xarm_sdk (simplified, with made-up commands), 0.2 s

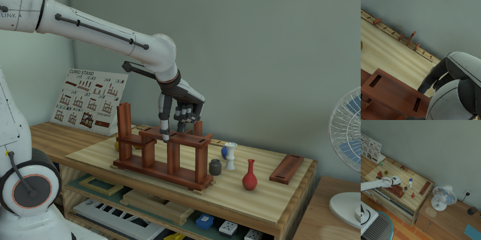R 490 -94 165, 1 9 -100, 100 -1 1, 34, tips 23 28 177, 23 103 178, 9 64 89, -15 61 80, -31 60 72. Base. Camera -297 -606 475, 82 51 -28, 53 -85 0
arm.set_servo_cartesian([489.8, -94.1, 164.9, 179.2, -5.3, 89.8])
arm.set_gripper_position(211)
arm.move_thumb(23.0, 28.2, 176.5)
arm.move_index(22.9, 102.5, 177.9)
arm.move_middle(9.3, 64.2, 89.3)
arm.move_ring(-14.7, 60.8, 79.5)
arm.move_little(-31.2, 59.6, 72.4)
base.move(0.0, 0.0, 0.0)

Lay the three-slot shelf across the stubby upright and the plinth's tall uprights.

arm.set_servo_cartesian([489.4, -94.4, 161.5, 179.2, -5.3, 89.7])
arm.set_gripper_position(117)
arm.move_thumb(26.3, 63.4, 167.4)
arm.move_index(26.3, 69.7, 167.9)
arm.move_middle(9.3, 64.3, 89.4)
arm.move_ring(-14.3, 60.6, 79.9)
arm.move_little(-30.6, 59.5, 72.4)
base.move(0.0, 0.2, 0.0)
